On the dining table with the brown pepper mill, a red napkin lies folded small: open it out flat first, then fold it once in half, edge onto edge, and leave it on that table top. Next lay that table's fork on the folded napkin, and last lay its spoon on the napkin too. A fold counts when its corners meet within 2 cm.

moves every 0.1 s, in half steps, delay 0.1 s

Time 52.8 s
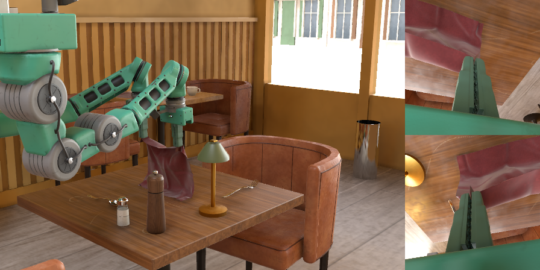C512 R481610675505600504428501569002e430576596 L448610705504600505427500568002e367579660

R554566557511500490500 L554568557511500490500
R547564549511500490500 L546564548509500489500
R527562529506500494500 L525560528504500493500e508506510
R499558502499500502500 L500556500497500501500e499510502
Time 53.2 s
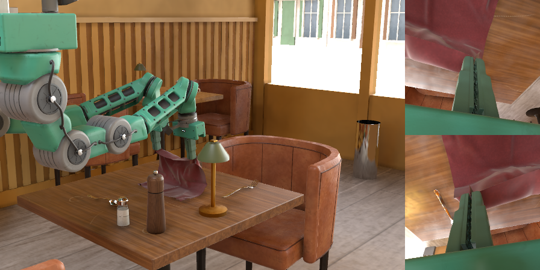C512 R492624686510599509428500569002e435579602 L459624717509599510427500568002e373581664

R468554468490498508500 L471552467490500508500
R449552446487498513500 L450554445487500513500
R441554439488500511500 L444554439488500511500
R450548447490500508500 L450550447490500508500
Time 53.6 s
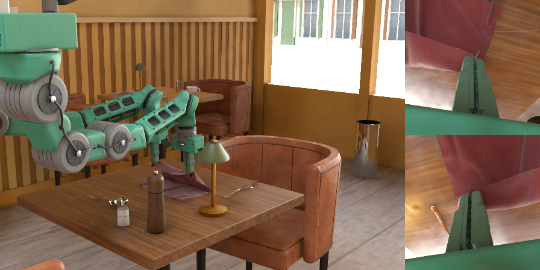C512 R487635682505600504427500569002e433583600 L455635712504600505427500568002e370585663

R466538464494500506500 L466538464
R481522481 L481522481498500503500
R493510493
L501502498
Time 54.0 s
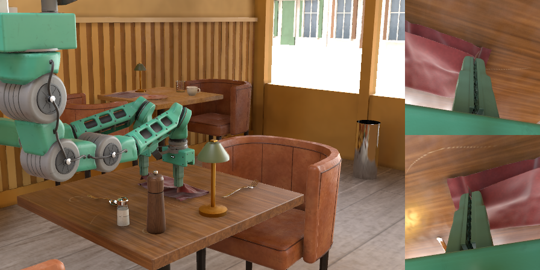C512 R479644673500600500427500569002e429589594 L446644704501600500427500568002e364593658

R502500501 L500502500
hold
hold
hold
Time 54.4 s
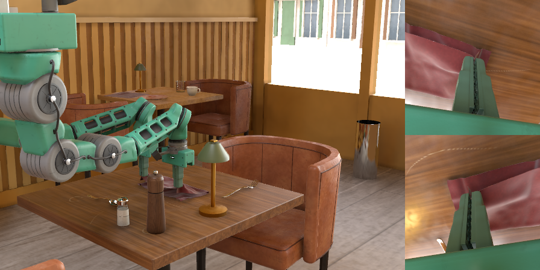C512 R479644673500600500427500569002e428589593 L446644703500600500427500568002e364593658

hold
R499516494500504500500 L500516500500504500500
R498532489500506500500 L500532500500506500500
R496540488 L499538497500506500500
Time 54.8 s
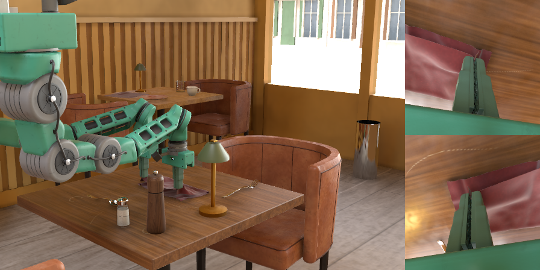C512 R479646672500600500429501570002e428590593 L447646704500600500428500569002e364593658

R496534495500502500500 L501534498
R497526501500502500500 L503526499
R498518503 L503516499
L501508498
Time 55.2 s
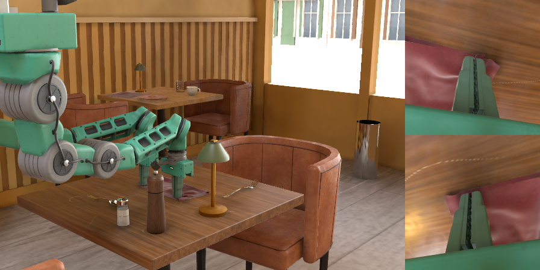C512 R478653671500600499430501571002e427592592 L447652703500600500429500571002e364595658

hold
hold
hold
L500500500
hold
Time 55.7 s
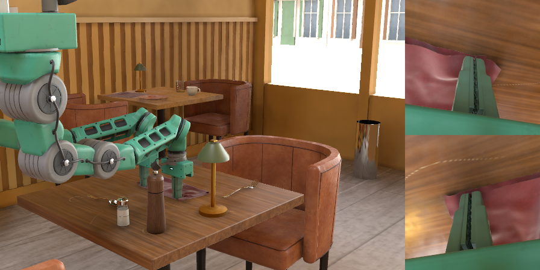C512 R478653672500600500430501571002e427593592 L447653703500600500429500571002e364595658

hold
R500500500496500495500 L500500500498500499500
R501496498491500492500 L500500500498500496500
R502490497485500486500 L500498500494500494500
R504486498481500481500 L501498498493500493500
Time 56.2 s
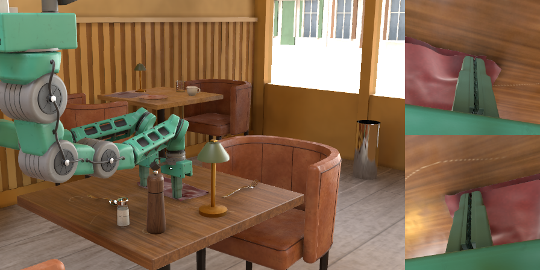C512 R478653671503600496430505571002e427592593 L447653703501600499429502571002e364596658

R504484498479500477500 L501500498493500493500
R505482496478500479500 L500500500493500493500
R503484495483500482500 L500498500493500493500
R503488499489500488500 L501498498
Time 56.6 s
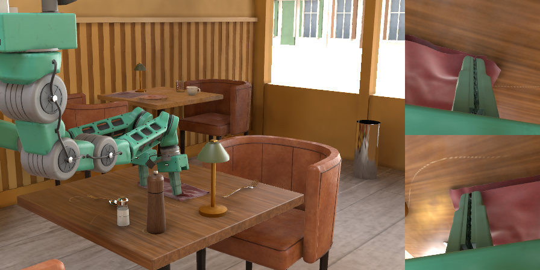C512 R479650671518597482432525569002e425590598 L447653703506600494430509570002e362597659

R501496498493500493500 L501500498497500498500
hold
R500500500500500500500
hold
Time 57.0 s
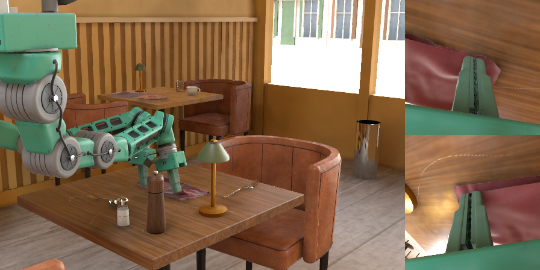C512 R479648670524594476434533567002e424588600 L447653703509599491430512570002e361597659

hold
R498502499504500505500 L500500500502500501500
R498506499510500511500 L500500500505500503500
R498510499515500514500 L498502499506500506500
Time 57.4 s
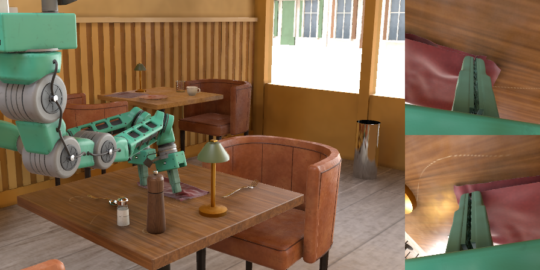C512 R479648670522595478433531568002e424589599 L447653703508599492430512570002e361597659

R497512498519500519500 L498502499507500507500
R494510498522500521500e508518472 L499502502507500507500
R496508500520500520500e507520474 L499500502507500507500e509490496
R494508501515500517500 L499500502506500506500
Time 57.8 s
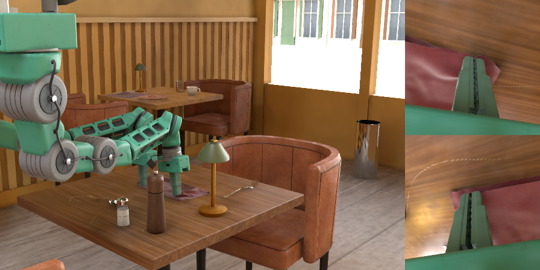C512 R478650670510599490430514571002e426591594 L447653703504600497429505571002e363596658

R497506501511500512511 L499500502504500505500
R502502497507500507500 L500504500502500504500
R507500493503500502514
R506500494
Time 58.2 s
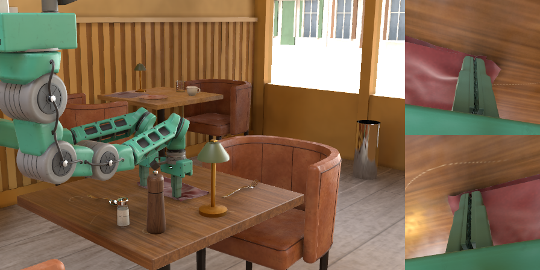C512 R478651670500600499430501571002e427594591 L447653703500600500429500571002e364595658

R502500497
hold
R501500498
hold
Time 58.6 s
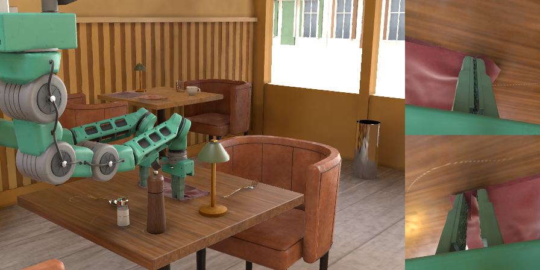C512 R479651669501600500430501571016e427594590 L447653703500600500429500571002e364595658

hold
hold
hold
R501502513
R504504524
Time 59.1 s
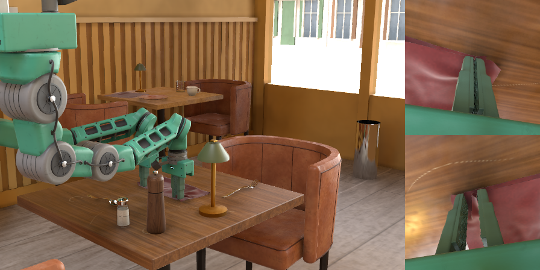C512 R479651669501600500430501571016e427594590 L447653703500600500429500571002e364595658

R503506521
R502508508500500500506
R499508497
R502504494500500500512
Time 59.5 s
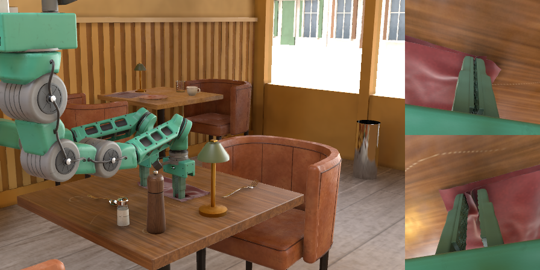C512 R480653672501600499430501571016e428592593 L447653703500600500429500571002e364595658

R504504493
R504502493500500500518
R504502493
R503504492500500500511
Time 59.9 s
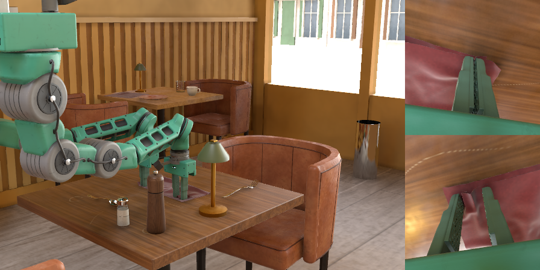C512 R481652671501600500430501571032e429592592 L447653703500600500429500571002e364595658

R502506494
R502506494
hold
R500504496
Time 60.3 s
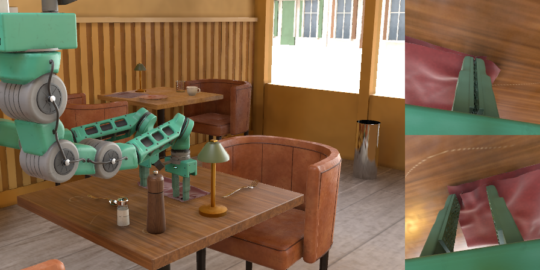C512 R481652671501600500430500571038e429593592 L447653703500600500429500571002e364595658

hold
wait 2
R494500498
R490498501
R488500504
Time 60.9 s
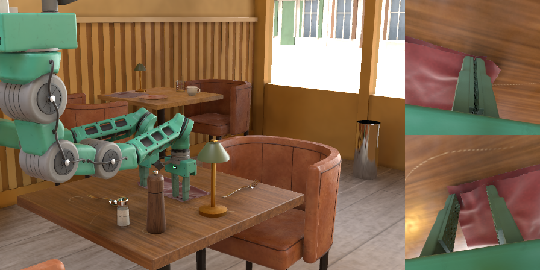C512 R481651671501600500430500571039e429593592 L447653703500600500429500571002e364595658

R488504504500500500504 L500500500500500500509
R493504500 L498498503
R499502494499500502508 L495498504500500500515
R501502491 L493500503
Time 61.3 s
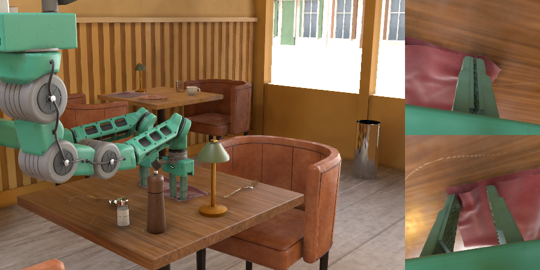C512 R479651671501600500430500571039e428593592 L447653703500600500429500571002e364595658

R501502491500500500511 L495500504500500500520
R499502490 L495498504
R499502490 L495498504500500500517
L492500505
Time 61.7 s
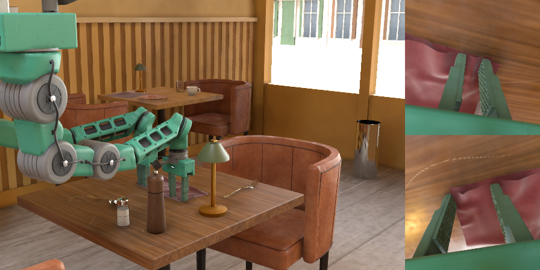C512 R479651670500600500430500571049e427593591 L446652704500600500429500571024e364595658

R499500494 L493498503
R498488496 L494486501
R500470496500500500490 L497468501
R502446494500500500490 L496446500
